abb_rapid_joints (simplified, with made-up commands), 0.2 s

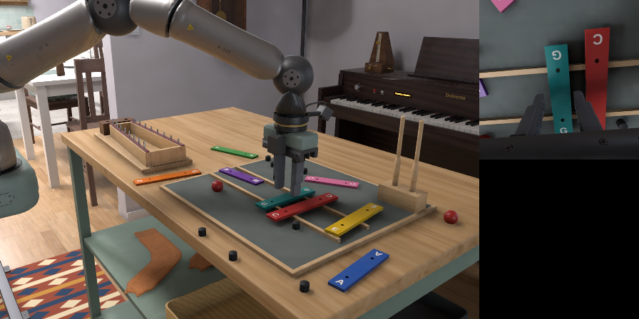R joints 41 57 -7 58 6 66 -48, 529 -470 845, -1 1 -100, 1 -100 -1, 38. Torso joints 463. Base. Camera -37 -1078 1186, 56 76 -32, 81 -59 0
MoveAbsJ [40.6,57.2,-6.9,58.3,6.4,65.6,-47.6], v10, fine, tool0;
g_MoveTo 37.6;
Set_torso [463.2];
Set_base [0.0,0.0,0.0];

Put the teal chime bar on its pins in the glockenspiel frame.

MoveAbsJ [40.6,58.3,-6.8,58.5,6.4,64.3,-47.6], v80, fine, tool0;
